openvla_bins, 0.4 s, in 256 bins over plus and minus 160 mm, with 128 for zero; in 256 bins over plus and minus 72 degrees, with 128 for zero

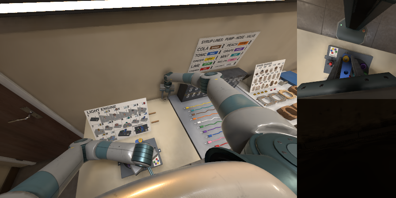R 167 -11 1003, 0 64 77, 100 5 -4, 48. L -18 374 569, 1 64 77, -78 48 -40, 35. Base. Camera 812, 0 -64 -76

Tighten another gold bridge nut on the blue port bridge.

128 128 128 128 128 128 96 128 128 129 128 128 129 36 128 128 128
